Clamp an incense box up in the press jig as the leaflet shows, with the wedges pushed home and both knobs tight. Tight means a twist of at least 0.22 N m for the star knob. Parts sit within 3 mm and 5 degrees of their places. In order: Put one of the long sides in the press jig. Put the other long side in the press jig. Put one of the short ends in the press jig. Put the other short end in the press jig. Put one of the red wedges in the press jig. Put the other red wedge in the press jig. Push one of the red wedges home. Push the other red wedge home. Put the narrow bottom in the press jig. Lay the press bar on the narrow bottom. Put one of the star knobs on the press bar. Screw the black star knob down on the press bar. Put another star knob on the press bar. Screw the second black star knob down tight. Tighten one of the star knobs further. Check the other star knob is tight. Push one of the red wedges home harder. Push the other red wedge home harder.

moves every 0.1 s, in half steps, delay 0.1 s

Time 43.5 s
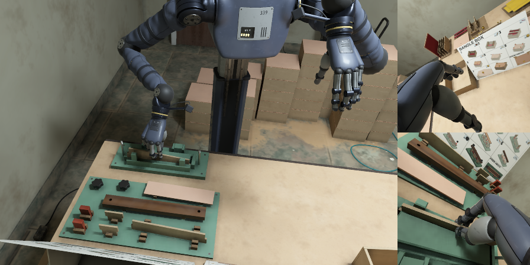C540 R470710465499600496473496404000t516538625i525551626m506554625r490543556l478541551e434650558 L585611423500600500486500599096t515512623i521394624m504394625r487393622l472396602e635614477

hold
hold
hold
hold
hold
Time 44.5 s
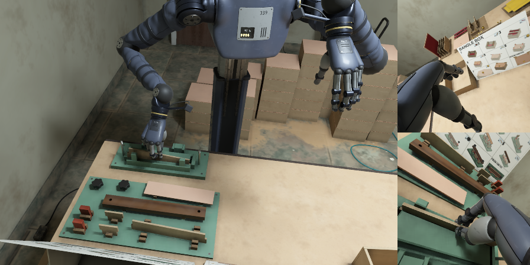C540 R470710465500600497474497403000t516538625i525551626m506554625r490543556l478541551e433650558 L585611423500600500486500599096t515512623i521394624m504394625r487393622l472396602e635614477

R501500498498496499500
R501500498498496499500
R502500501
R502502501
hold
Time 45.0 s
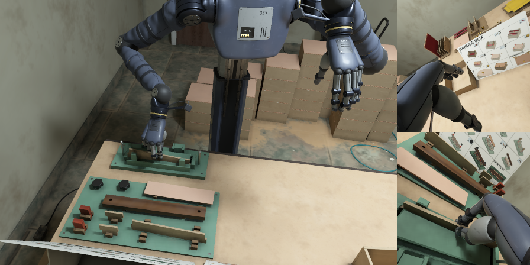C540 R470710465500600496478496403000t516538625i524552626m507554625r490543556l478541551e432649558 L585611423500600500486500599096t515512623i521394624m504394625r487393622l472396602e635614477

R502502501
R502502501
R502502501
R502504501
R500504500
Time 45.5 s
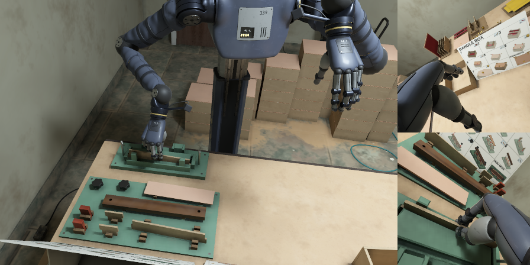C540 R470711465500600496478496403000t516538624i524552626m507554625r490543556l478541551e432649558 L584611423500600500486500599096t515512623i521394624m504394625r487393622l472396602e635614477

R501504498
hold
R502502501
R502504501
R500504500
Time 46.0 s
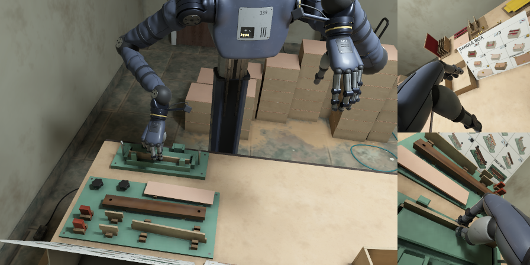C540 R470712465501600496478496403000t516538624i524552626m507554625r490543556l478541551e433649558 L585611423500600500486500599096t515512623i521394624m504394625r487393622l472396602e635614477

R500502500
R500502500
R500504500i498492497m498489494
hold
R499502502
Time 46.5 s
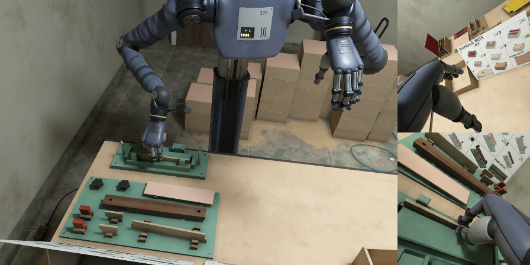C540 R470713465501600496478496403000t516538624i524552626m507554625r490543556l478541551e433649559 L585611423500600500486500599096t515512623i521394624m504394625r487393622l472396602e635614477

hold
R499502502
R498504499
hold
R497506501
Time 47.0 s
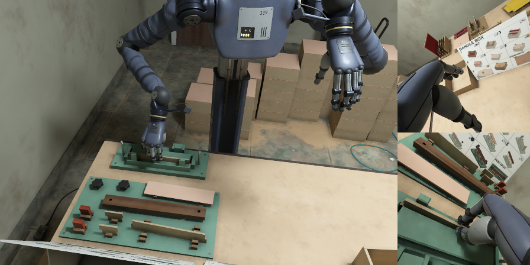C540 R470713465501600496478496403000t516538624i525552626m506554625r490543556l478541551e433649559 L585611423500600500486500599096t515512623i521394624m504394625r487393622l472396602e635614477

hold
R497506501
R497508501
hold
R498500499
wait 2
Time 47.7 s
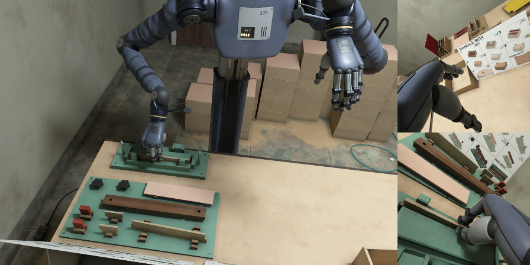C540 R470713465501600496478496403000t516538624i525552626m506554625r490543556l478541551e433649559 L585611423500600500486500599096t515512623i521394624m504394625r487393622l472396602e635614477

hold
hold
hold
R499502502t503518493i499495498m499493496
Rt501505499i500499500m500498499
Rt500499500i500501500m500501500
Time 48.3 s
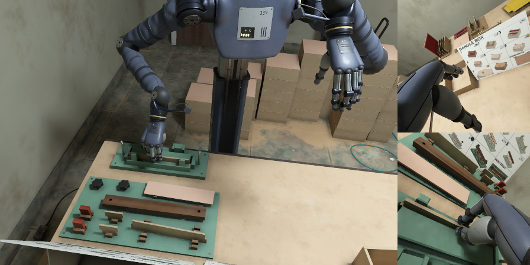C540 R470713465501600496478496403000t516538624i525552626m506554625r490543556l478541551e433649559 L585611423500600500486500599096t515512623i521394624m504394625r487393622l472396602e635614477

Rt500498500i500503501m500502500
Rt500497500i500505501m500504500
R500500500t500497500i500507501m500505500
Rt500488499i500516500m500512500r500499502l501498503
Rt500492500i500514500m500509501r500498506l500498505
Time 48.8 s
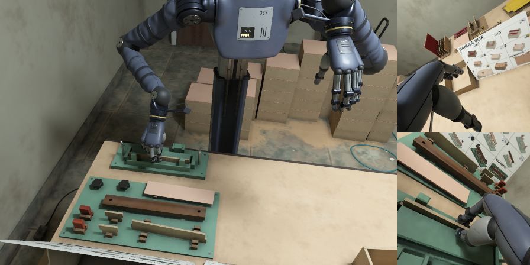C540 R470713465500600496478497403007t515534625i524554627m506558625r490543556l478541551e433649559 L585611423500600500486500599096t515512623i521394624m504394625r487393622l472396602e635614477

Ri499510498m500507500r500499505l500499504
Rm500502500r500497504l500500502
Rr500498503l500500503
Rr500499503l500501503
Rr500500502l500500503
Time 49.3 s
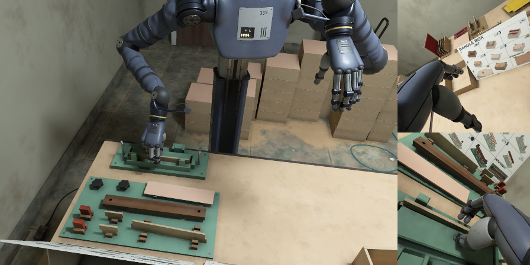C540 R470713465500600496478496403026t515526625i523567626m506567625r490539562l478540556e433649559 L585611423500600500486500599096t515512623i521394624m504394625r487393622l472396602e635614477

Rr500500502
Rr500500502
Rl501500501
Rr500501501
Rl501499501
R500496500
R500490500
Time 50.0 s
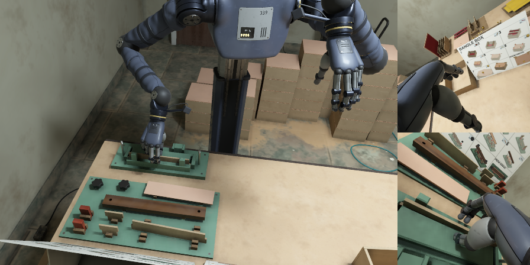C540 R470713465500600496478496403027t515526625i523568626m506567625r490540566l479539560e433649559 L585611423500600500486500599096t515512623i521394624m504394625r487393622l472396602e635614477

R502480501
R503470499
R502460496
R503454490
R507454472502500501500
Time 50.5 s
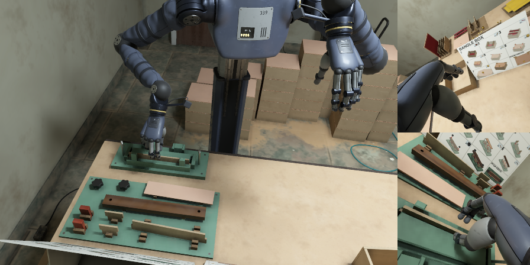C540 R470705465500600496478496403027t515526625i523568626m506567625r490540566l479539560e431647558 L585611423500600500486500599096t515512623i521394624m504394625r487393622l472396602e635614477

R510460448
R514476430
R518492418503502499500e513530414
R517498416
R517498416
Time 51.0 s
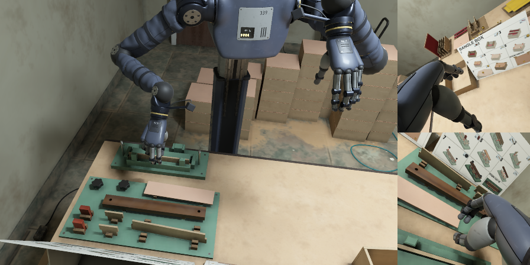C540 R473698448500600498477498403027t515526625i523568626m506567625r490540566l479539560e431651541 L585611423500600500486500599096t515512623i521394624m504394625r487393622l472396602e635614477

R519500417500502500500
R520500415
R519500417500500500500
R517500420502500501500
R517498420502502501500
